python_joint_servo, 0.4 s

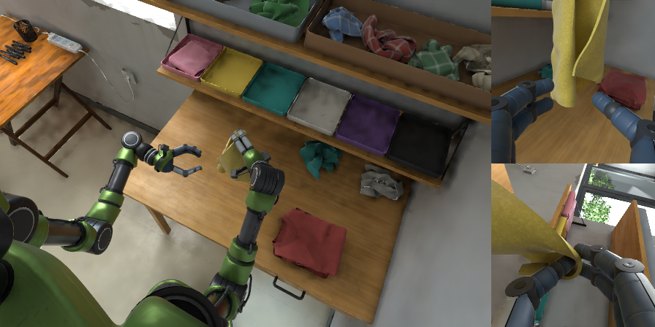R joints -5 14 118 24 -90 -50, 633 -24 1186, 57 81 -10, -20 26 95, 0, tips 0 -5 146, 12 9 148, -12 9 148. L joints 15 8 89 84 -112 11, 566 111 1028, 55 -82 -18, -83 -56 0, 42, tips 0 30 145, 12 -29 147, -12 -29 146. Torso joints 687. Base. Camera 123 -305 2017, 45 22 -86, 46 -89 1
right.servo_j([-0.081, 0.251, 2.054, 0.423, -1.579, -0.869])
right.gripper.move(0.000)
right.move_thumb(0.000, -0.005, 0.146)
right.move_index(0.012, 0.009, 0.148)
right.move_middle(-0.012, 0.009, 0.148)
left.servo_j([0.261, 0.139, 1.558, 1.475, -1.955, 0.193])
left.gripper.move(0.042)
left.move_thumb(0.000, 0.030, 0.145)
left.move_index(0.012, -0.029, 0.147)
left.move_middle(-0.012, -0.029, 0.146)
torso.move(0.687)
base.move(0.000, 0.000, 0.000)

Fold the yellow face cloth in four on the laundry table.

right.move_thumb(0.000, 0.013, 0.137)
right.move_index(0.012, -0.005, 0.141)
right.move_middle(-0.012, -0.006, 0.141)
left.servo_j([0.228, 0.190, 1.499, 1.473, -1.957, 0.187])
left.gripper.move(0.031)
left.move_thumb(0.000, 0.024, 0.145)
left.move_index(0.012, -0.024, 0.147)
left.move_middle(-0.012, -0.024, 0.146)
